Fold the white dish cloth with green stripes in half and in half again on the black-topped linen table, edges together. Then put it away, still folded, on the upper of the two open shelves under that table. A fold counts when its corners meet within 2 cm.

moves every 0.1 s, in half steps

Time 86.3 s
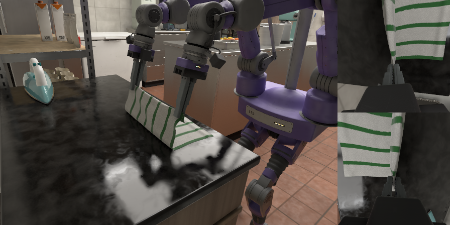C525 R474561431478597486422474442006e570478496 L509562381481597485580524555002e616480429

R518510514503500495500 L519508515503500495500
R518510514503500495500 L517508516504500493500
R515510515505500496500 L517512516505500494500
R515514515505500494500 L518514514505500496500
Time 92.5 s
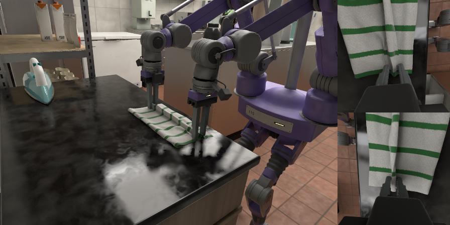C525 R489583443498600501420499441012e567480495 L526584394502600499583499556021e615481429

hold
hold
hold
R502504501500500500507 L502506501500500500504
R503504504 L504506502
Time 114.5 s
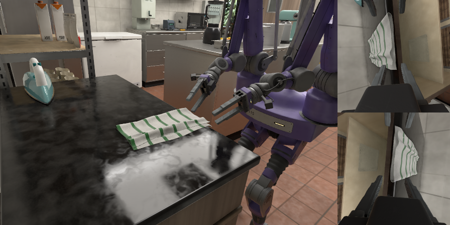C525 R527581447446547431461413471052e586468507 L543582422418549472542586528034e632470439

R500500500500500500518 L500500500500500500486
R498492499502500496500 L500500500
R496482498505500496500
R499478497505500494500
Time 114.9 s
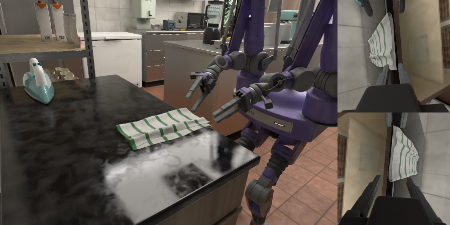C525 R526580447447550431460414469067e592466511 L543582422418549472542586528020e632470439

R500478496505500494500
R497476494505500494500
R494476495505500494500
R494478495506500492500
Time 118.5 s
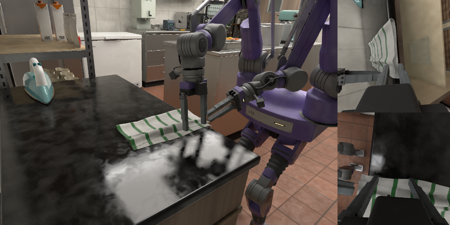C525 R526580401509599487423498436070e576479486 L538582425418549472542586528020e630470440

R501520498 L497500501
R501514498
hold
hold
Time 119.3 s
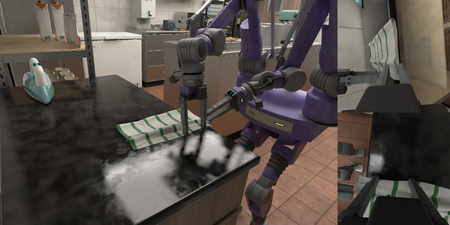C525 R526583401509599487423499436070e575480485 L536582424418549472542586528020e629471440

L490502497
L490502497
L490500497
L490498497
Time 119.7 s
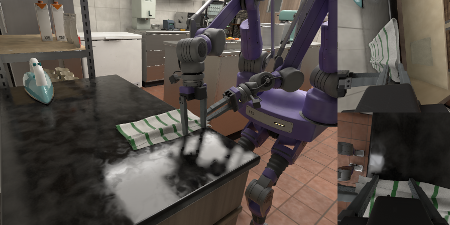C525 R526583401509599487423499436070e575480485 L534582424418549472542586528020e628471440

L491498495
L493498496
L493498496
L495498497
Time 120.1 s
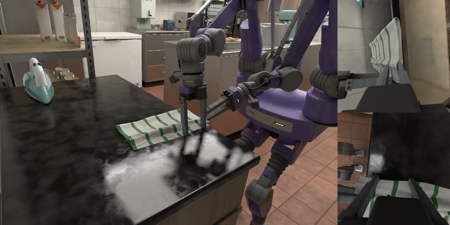C525 R526583401509599487423499436070e575480485 L532582423418549472542586528020e628471440

hold
hold
L498502499500500500496
hold
L500502500500500500496
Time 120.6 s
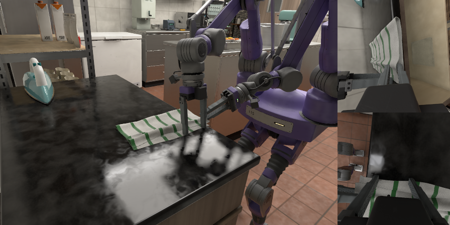C525 R526583401509599487423499436070e575480485 L532582423418549472542586528016e628471439

hold
L500500500500500500497
hold
L500500500500500500497
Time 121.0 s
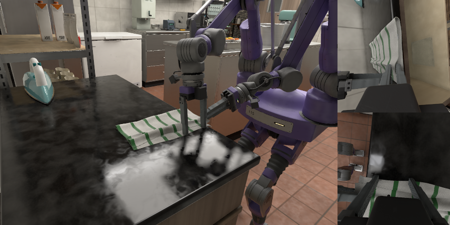C525 R526583401509599487423499436070e575480485 L532582423418549472542586528009e628471439

hold
L500500500500500500497
hold
hold
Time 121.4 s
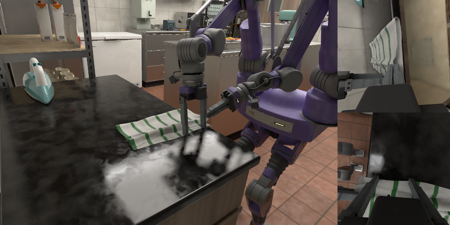C525 R526583401509599487423499436070e575480485 L532582423418549472542586528002e628471439

L498502499
hold
L501500498500500500505
L502500496
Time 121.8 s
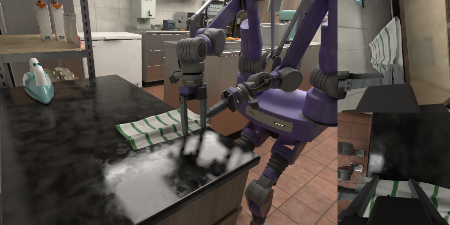C525 R526583401509599487423499436070e575480485 L532582423418549472542586528002e627471439

L503500495
L504500493
L504498493
L502498492
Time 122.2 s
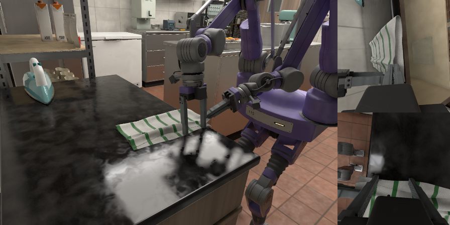C525 R526583401509599487423499436070e575480485 L533582421418549472542586528002e628471439

L502500492
L501500494
L502500496
L501500498
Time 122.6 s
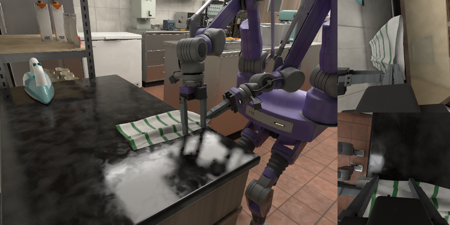C525 R526583401509599487423499436070e575480485 L533582420418549472542586528002e629471439

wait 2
L501500498
L502500496
L502500496
L503500495
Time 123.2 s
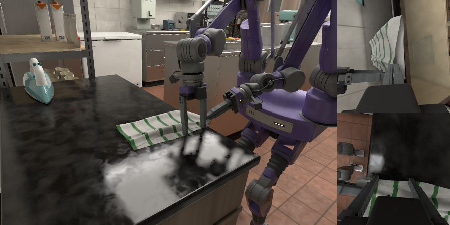C525 R526583401509599487423499436070e575480485 L533582420418549472542586528002e629471439

L503500495
hold
hold
hold
L500498500500500500516
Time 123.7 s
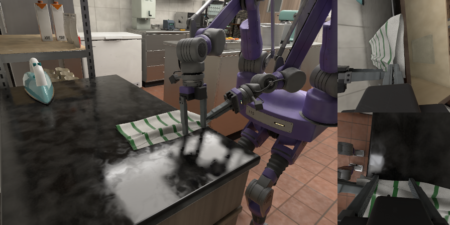C525 R526583401509599487423499436070e575480485 L534582419418549472542586528002e629471438

hold
L500496500
hold
L504498502
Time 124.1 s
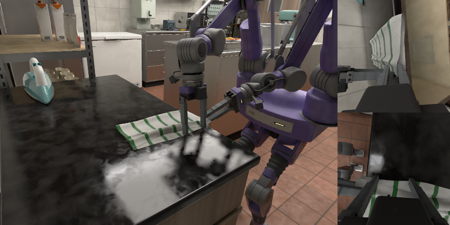C525 R526583401509599487423499436070e575480485 L534581419418549472542586528018e630470439

L508498506
L512498506
L514500507
L515502506
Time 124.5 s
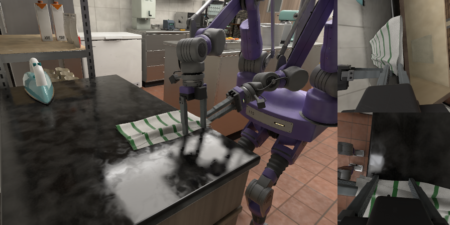C525 R526583401509599487423499436070e575480485 L536581421418549472542586528018e631470439

L516502504
L517502502
L517502502
L518502500
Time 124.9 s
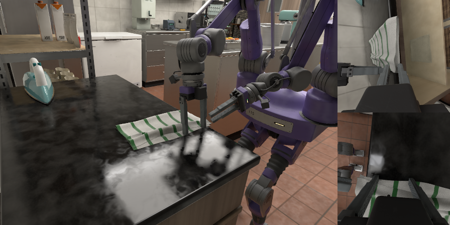C525 R526583401509599487423499436070e575480485 L540581421418549472542586528018e632470439

L517504498
L515504497
L511504497
L505504498
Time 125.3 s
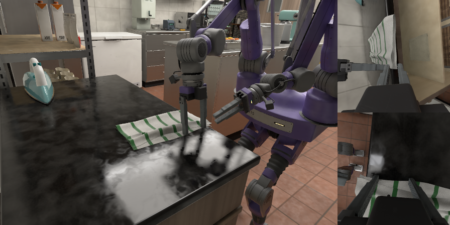C525 R526583401509599487423499436070e575480485 L543582421418549472542586528018e632470439

hold
L500500500
hold
R500500500 L500500500498500499526
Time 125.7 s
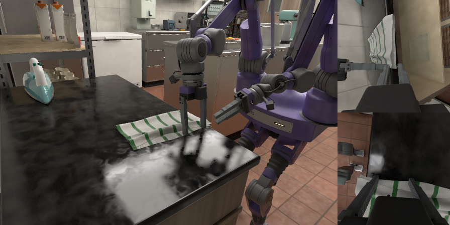C525 R526583401509599487423499436070e575480485 L544582421418549472542586528018e632470439

R500492500
R500482500
R502476501
R503478504
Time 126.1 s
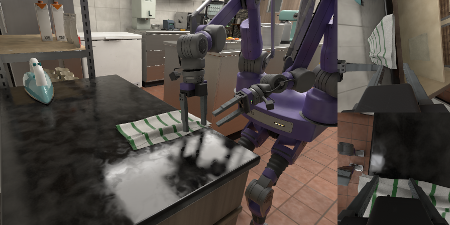C525 R526580401509599487423498436070e576479486 L544582421418549471542586527044e632470439

R500480504498500504500
R497484505495500506500
R497486510495500506500
R495486513494500508500
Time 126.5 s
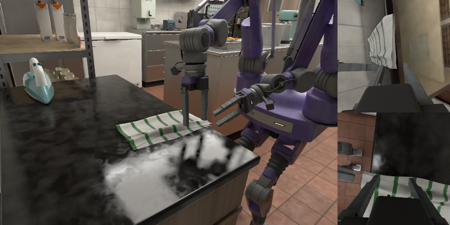C525 R526576403506599484423494436070e578477490 L544582421418549471542586527044e632470439

R496484516494500508500
R496484521492500507500
R493484526492500507500
R490486528493500510500
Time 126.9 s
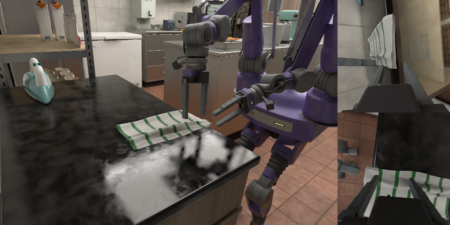C525 R525573407500598478424486437070e582473496 L544582421418549471542586527044e632470439

R493488530493500510500
R497490532491500509500
R493492535491500509500
R491494534493500510500
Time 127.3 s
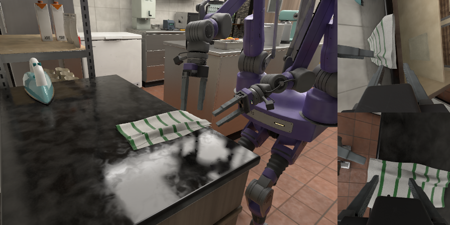C525 R523570414493596472425476438070e587469503 L544582421418549471542586527044e632470439

R492494532492500511500
R496496529490500511500
R499496529490500511500
R500496527489500512500
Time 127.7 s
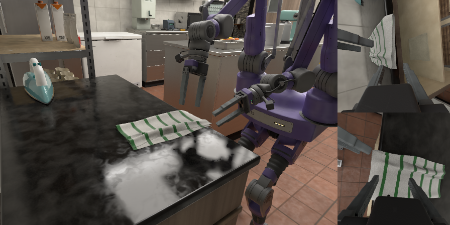C525 R522569421485593465427466440070e593466510 L544582421418549471542586527044e632470439

R501498528488500514500
R501500528487502516500
R501502528485500515500
R501502528486500513500
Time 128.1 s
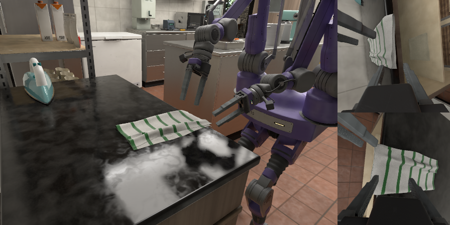C525 R523569427475586456432452444070e600465516 L544582421418549471542586527044e632470439

R501502532488500514500
R503502533488500514500
R504504531488500514500
R505504530488500514500
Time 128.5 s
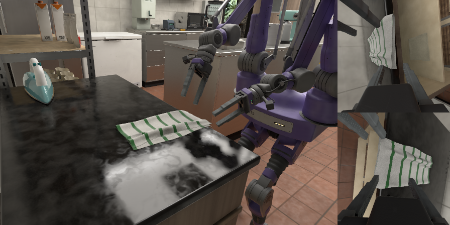C525 R524570434466579449438440449070e606464521 L544582421418549471542586527044e632470439

R506504528487500516500 L498502499
R507504526487500516500 L498504499
R508506524486500513500 L496506498
R507506522487500511500 L495506497
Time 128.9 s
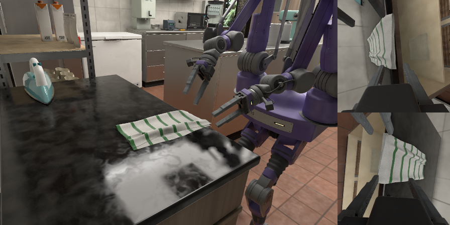C525 R525571440458569441445429456070e610464524 L543583420418549471542586527044e630470438

R505508516489500512500 L495504497
R506510514489500512500 L495504497
R507514513489500512500 L493504496
R508518511490500511500 L491502495
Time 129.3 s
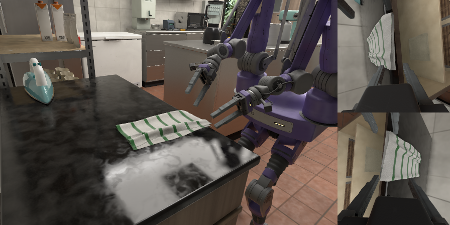C525 R526573443452561436451421462070e607464521 L542584420418549471542586527044e628471438

R508526511493500510500 L490500493
R506530510494502508500 L492500494
R504530509494500508500 L493500496
R503526506494500508500 L490500497
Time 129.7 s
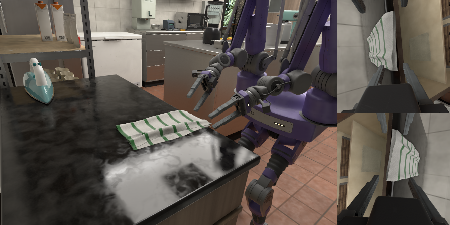C525 R528580446447552432458415468070e594466512 L540584419418549471542586527044e628471438

R501520503495500506500 L490502497
R498514499495500504500 L489502494
R491510491 L489500494
R487508482 L490500497
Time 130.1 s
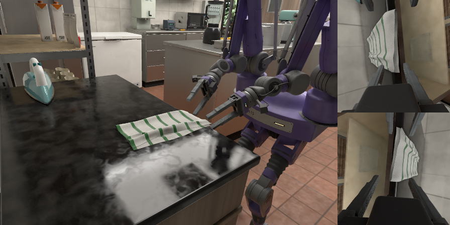C525 R527583445445547431461412471070e583470505 L538584418418549471542586527044e627472437

R483508477 L492500498
R479508475 L492500498
R479504475 L492500498
R483500477 L495500497
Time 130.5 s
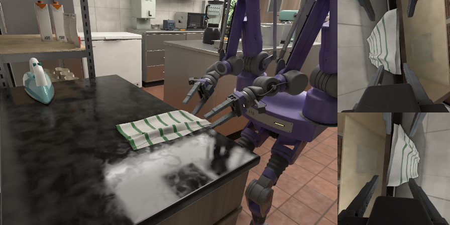C525 R523584440445547431461413471070e581471502 L536584417418549471542586527044e626472437

R489498487 L498500499
R496500495
hold
hold
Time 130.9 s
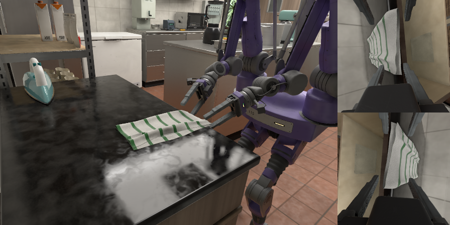C525 R522584438445547431461413471070e580471502 L536584417418549471542586527044e626472437

R500500500500500500496 L500500500500500500496
hold
hold
L500500500500500500496
R500500500500500500496
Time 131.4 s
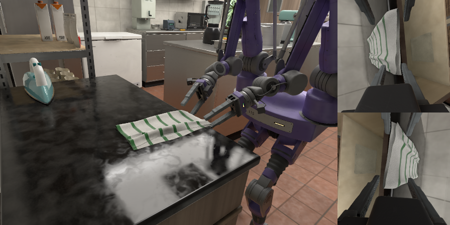C525 R522584438445547431461413471066e580471502 L536584417418549471542586527036e626472437

L500500500500500500496
R500500500500500500496
L500500500500500500496
R500500500500500500496
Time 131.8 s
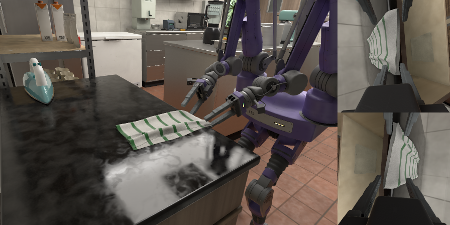C525 R522584438445547431461413471058e580471502 L536584417418549471542586527028e626472437

L500500500500500500496
R500500500500500500496
L500500500500500500496
R500500500500500500496
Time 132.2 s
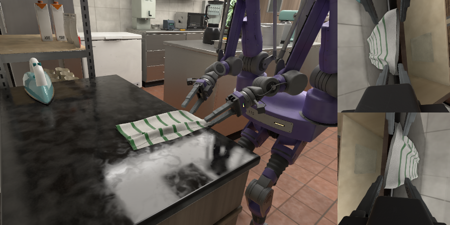C525 R522584438445547431461413471050e580471502 L536584417418549471542586527020e626472437

L500500500500500500496
R500500500500500500496
L500500500500500500496
R500500500500500500496
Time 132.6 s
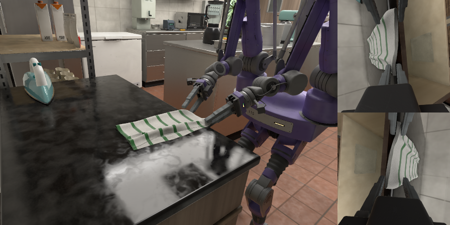C525 R522584438445547431461413471042e580471502 L536584417418549471542586527012e626472437

L500500500500500500497
R500500500500500500496
L500500500500500500497
R500500500500500500496
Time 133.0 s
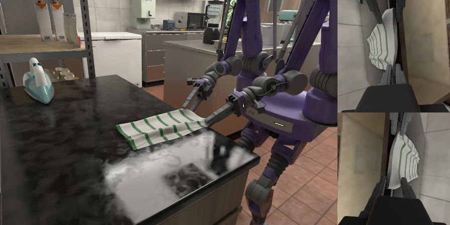C525 R522584438445547431461413471034e580471502 L536584417418549471542586527008e626472437

hold
R500500500500500500496
hold
R500500500500500500496
